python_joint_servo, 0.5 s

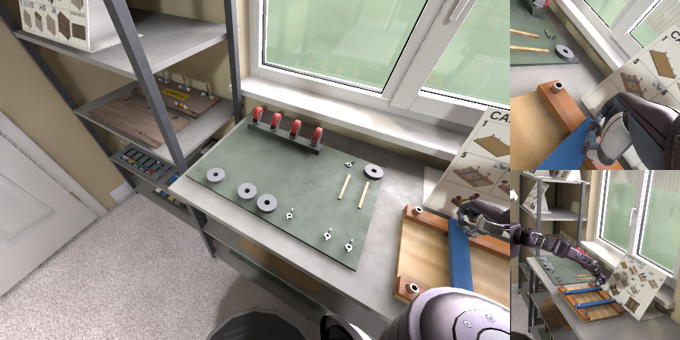R joints 78 121 -108 99 84 -24 12, 220 -600 59, 0 0 -100, 87 -49 0, 9, tips 15 24 90, 15 53 92, 5 37 57, -8 35 50, -18 34 46. Torso joints 574. Base. Head -15 49. Camera 124 -24 553, 64 -17 -75, -26 -97 0
arm.servo_j([1.355, 2.114, -1.889, 1.720, 1.467, -0.418, 0.206])
arm.gripper.move(0.009)
arm.move_thumb(0.015, 0.024, 0.090)
arm.move_index(0.015, 0.053, 0.092)
arm.move_middle(0.005, 0.037, 0.057)
arm.move_ring(-0.008, 0.035, 0.050)
arm.move_little(-0.018, 0.034, 0.046)
torso.move(0.574)
base.move(0.000, 0.000, 0.000)
head.move(-0.261, 0.854)

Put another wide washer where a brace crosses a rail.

arm.servo_j([1.358, 2.102, -1.911, 1.710, 1.458, -0.400, 0.216])
arm.gripper.move(0.006)
arm.move_thumb(0.014, 0.025, 0.089)
arm.move_index(0.015, 0.050, 0.091)
arm.move_little(-0.017, 0.034, 0.045)
head.move(-0.259, 0.854)
